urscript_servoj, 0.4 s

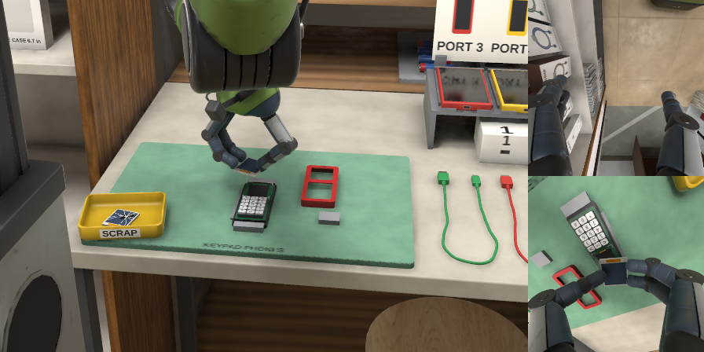R joints -23 22 63 -32 -110 -55, 535 -87 53, 0 0 -100, 28 96 0, 24, tips 0 -21 129, 12 20 131, -12 20 131. L joints 41 32 52 -27 -114 -45, 443 594 84, 0 0 -100, -100 0 0, 126, tips 0 75 145, 12 -74 147, -12 -74 147. Torso joints 736. Camera -428 -323 570, 86 19 -47, 21 -98 -1
servoj([-0.4016, 0.3800, 1.1061, -0.5572, -1.9157, -0.9560]) # right
rq_move(206) # right
set_thumb([0.000, -0.021, 0.129]) # right
set_index([0.012, 0.020, 0.131]) # right
set_middle([-0.012, 0.020, 0.131]) # right
servoj([0.7124, 0.5629, 0.9084, -0.4771, -1.9908, -0.7925]) # left
rq_move(0) # left
set_thumb([0.000, 0.075, 0.145]) # left
set_index([0.012, -0.074, 0.147]) # left
set_middle([-0.012, -0.074, 0.147]) # left
set_torso([0.736])

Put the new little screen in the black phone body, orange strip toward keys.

servoj([-0.4093, 0.2915, 1.2026, -0.6593, -1.7441, -1.2156]) # right
rq_move(237) # right
set_thumb([0.000, -0.014, 0.126]) # right
set_index([0.012, 0.015, 0.129]) # right
set_middle([-0.012, 0.014, 0.129]) # right
servoj([0.7123, 0.5645, 0.9050, -0.4768, -1.9897, -0.7916]) # left
